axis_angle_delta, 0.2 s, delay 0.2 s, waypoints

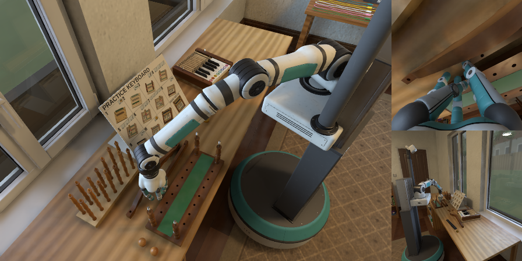R 294 673 38, 0 -1 -100, -95 -32 1, 35, tips 0 26 130, 26 -4 156, 14 20 155, -13 22 155, -26 -1 155. Base. Camera -159 909 1017, 44 -45 -77, -71 -70 0

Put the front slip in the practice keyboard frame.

position: 1.1 -3.0 -0.1; gripper: 3.3; thumb: 0.0 0.0 0.0; index: 0.0 0.0 0.0; middle: -0.1 0.0 0.0; ring: 0.0 0.0 0.0; little: 0.0 0.0 0.0
base: 0.0 0.0 0.0
